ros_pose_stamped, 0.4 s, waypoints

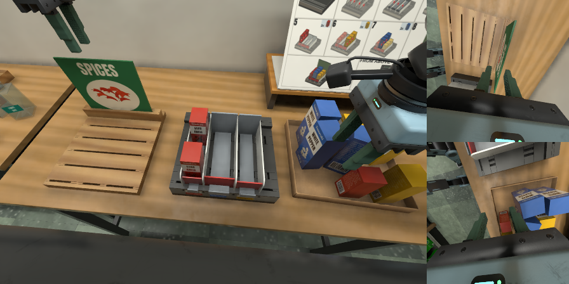R 387 -216 1014, 0 1 -100, 100 -1 0, 49. L 574 333 1089, 0 0 -100, 100 0 0, 28. Base. Camera 192 6 1285, 58 5 -81, 8 -100 0
right_pose: {position: {x: 0.3874, y: -0.2160, z: 1.0139}, orientation: {x: -0.710, y: -0.704, z: -0.003, w: 0.004}}
right_gripper: {position: 0.0492}
left_pose: {position: {x: 0.5736, y: 0.3327, z: 1.0895}, orientation: {x: 0.708, y: 0.706, z: 0.001, w: 0.001}}
left_gripper: {position: 0.0279}
base: {forward: 0.0000, left: 0.0000, turn_left: 0.000}

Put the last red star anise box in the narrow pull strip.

right_pose: {position: {x: 0.3873, y: -0.3028, z: 1.0051}, orientation: {x: -0.710, y: -0.704, z: 0.000, w: 0.002}}
right_gripper: {position: 0.0493}
left_pose: {position: {x: 0.5737, y: 0.3328, z: 1.0895}, orientation: {x: 0.708, y: 0.706, z: 0.001, w: 0.001}}
base: {forward: 0.0000, left: -0.0002, turn_left: 0.000}
